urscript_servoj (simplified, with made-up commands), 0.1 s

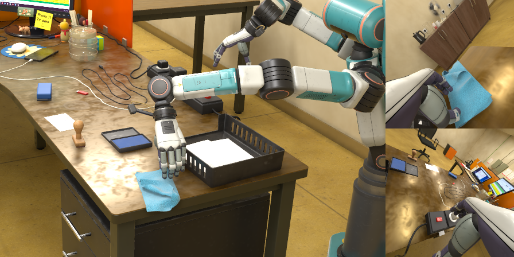R joints 127 14 -82 102 -105 97 -93, 546 80 171, 0 0 -100, 100 0 0, 93, tips 15 -10 122, 21 103 119, 4 105 123, -13 105 119, -28 101 98. L joints -50 137 34 42 95 -92 108, 608 619 31, -5 1 -100, 49 -87 -3, 40, tips 15 -20 122, 21 -75 123, 4 -76 123, -12 -75 120, -28 -77 107. Torso joints 143. Camera 167 2120 858, 22 -89 -41, -96 -26 5
right: servoj([2.2211, 0.2382, -1.4286, 1.7854, -1.8255, 1.7001, -1.6303])
right: rq_move(0)
right: set_thumb([0.015, -0.010, 0.122])
right: set_index([0.021, 0.103, 0.119])
right: set_middle([0.004, 0.105, 0.123])
right: set_ring([-0.013, 0.105, 0.119])
right: set_little([-0.028, 0.101, 0.098])
left: servoj([-0.8799, 2.3876, 0.5930, 0.7318, 1.6496, -1.6060, 1.8872])
left: rq_move(144)
left: set_thumb([0.015, -0.020, 0.122])
left: set_index([0.021, -0.075, 0.123])
left: set_middle([0.004, -0.076, 0.123])
left: set_ring([-0.012, -0.075, 0.120])
left: set_little([-0.028, -0.077, 0.107])
set_torso([0.143])

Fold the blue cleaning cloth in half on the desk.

left: servoj([-0.9015, 2.3828, 0.5950, 0.7377, 1.6529, -1.5911, 1.8944])
left: rq_move(145)
left: set_ring([-0.012, -0.076, 0.120])
left: set_little([-0.028, -0.077, 0.108])
